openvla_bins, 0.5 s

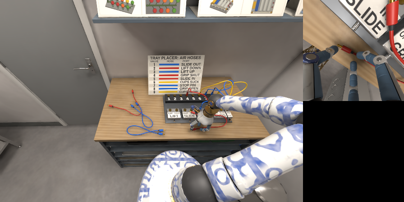R 303 166 777, -4 65 76, 98 -13 16, 39, tips 0 -49 147, 15 9 147, -15 9 147. Base. Head 0 50. Camera 736, 0 -64 -77

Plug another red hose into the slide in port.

128 131 134 128 128 128 71 128 128 128 128 128 128 128 128 128 128 128 128 128 128
